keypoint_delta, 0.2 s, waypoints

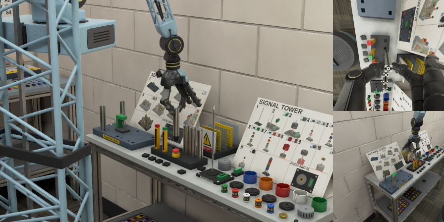R 41 601 2132, 7 100 6, 76 -9 65, 13, tips 0 -20 175, 30 105 172, 0 16 177, -30 105 172. Camera 802, 0 28 96, 100 0 0

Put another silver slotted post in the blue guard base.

R473490539510499509490502492t500521490i500503498m500467483r500503498
